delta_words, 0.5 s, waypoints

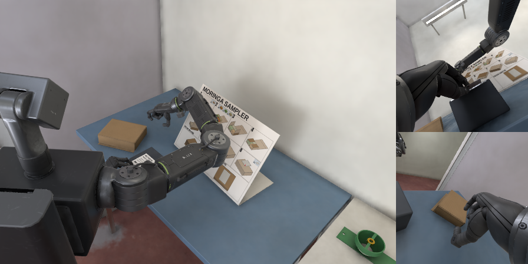R -141 784 1047, -29 96 -3, -92 -27 30, 28, tips 13 11 90, 13 68 91, 5 37 63, -8 34 56, -18 33 50. L -216 824 823, 82 39 42, -30 91 -28, 0, tips 13 -33 104, 20 -41 105, 5 -42 105, -8 -34 49, -18 -34 43. Base. Camera 1709, 2 62 79, 100 -4 0

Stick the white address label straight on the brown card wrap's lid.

R right 0 open 1t500500500i500500500m500500500r500500500l500500501 L up 15 away 1t500489496i498505498m499506497r499498498l500500500 B500500500
